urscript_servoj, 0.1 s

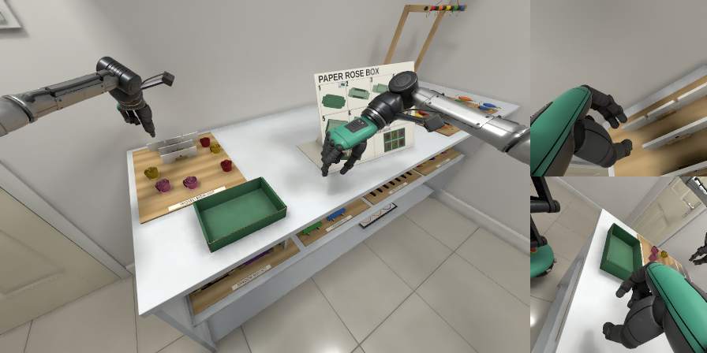R joints 99 43 -80 66 129 -89 -84, 574 -175 876, -5 13 -99, -31 94 14, 25, tips 14 19 125, 15 75 125, 7 43 74, -10 40 66, -22 40 59. L joints 111 35 -100 46 66 -63 55, 768 382 884, 4 3 -100, -81 -58 -5, 23, tips 15 -28 124, 24 -66 125, 7 -66 125, -10 -40 66, -22 -40 59. Torso joints 149. Base. Head 0 27. Camera 203 2 1192, 74 0 -67, 0 -100 0
servoj([1.7267, 0.7435, -1.4017, 1.1571, 2.2464, -1.5553, -1.4605]) # right
rq_move(188) # right
set_thumb([0.014, 0.019, 0.125]) # right
set_index([0.015, 0.075, 0.125]) # right
set_middle([0.007, 0.043, 0.074]) # right
set_ring([-0.010, 0.040, 0.066]) # right
set_little([-0.022, 0.040, 0.059]) # right
servoj([1.9300, 0.6023, -1.7373, 0.8113, 1.1498, -1.1024, 0.9631]) # left
rq_move(193) # left
set_thumb([0.015, -0.028, 0.124]) # left
set_index([0.024, -0.066, 0.125]) # left
set_middle([0.007, -0.066, 0.125]) # left
set_ring([-0.010, -0.040, 0.066]) # left
set_little([-0.022, -0.040, 0.059]) # left
set_torso([0.149])
set_base([0.000, 0.000, 0.0000])
set_head([0.0047, 0.4793])

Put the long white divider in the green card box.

servoj([1.7260, 0.7527, -1.3997, 1.1664, 2.2483, -1.5553, -1.4607]) # right
set_thumb([0.015, 0.019, 0.125]) # right
set_middle([0.006, 0.043, 0.074]) # right
set_ring([-0.010, 0.041, 0.066]) # right
servoj([1.9361, 0.6097, -1.7401, 0.8328, 1.1427, -1.1089, 0.9767]) # left
set_thumb([0.015, -0.027, 0.124]) # left
set_index([0.023, -0.066, 0.125]) # left
set_little([-0.021, -0.040, 0.059]) # left
set_base([0.013, 0.026, -0.0581])
set_head([0.0035, 0.4769])
